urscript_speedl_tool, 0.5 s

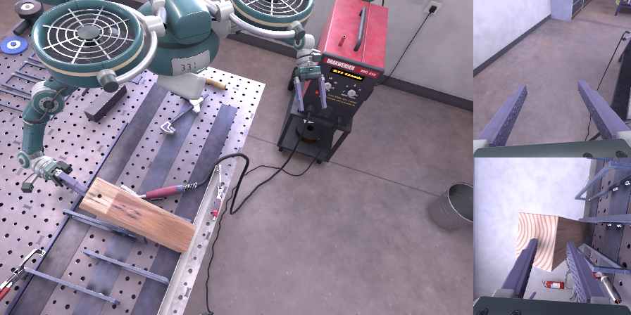R -361 912 381, 87 -2 -50, 1 100 -1, 45. L 364 827 714, 20 51 -84, -96 -4 -26, 80. Camera 1071, 9 86 50, 99 -11 0

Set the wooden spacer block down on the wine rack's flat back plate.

speedl(in_tool([0.002, -0.020, -0.010, -0.01, 0.01, 0.00]), a=5) # right
rq_move(115) # right
speedl(in_tool([0.000, 0.000, 0.000, 0.00, 0.00, 0.00]), a=5) # left
rq_move(0) # left
